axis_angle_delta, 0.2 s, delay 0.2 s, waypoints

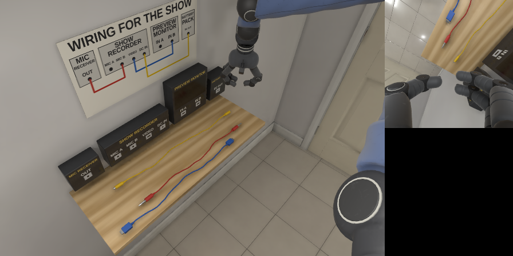R 377 -860 198, 0 -18 -98, 100 -3 0, 26, tips 0 -25 159, 15 23 160, -15 23 160. Base. Camera 351 42 850, 17 -67 -72, -97 -25 0

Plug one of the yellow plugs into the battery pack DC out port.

position: 1.1 0.6 -4.6; rotation: -0.12 0.06 -0.99 11.8; gripper: 2.6; thumb: 0.0 0.0 0.0; index: 0.0 0.1 0.0; middle: 0.0 0.1 0.0
base: 0.0 0.0 0.0
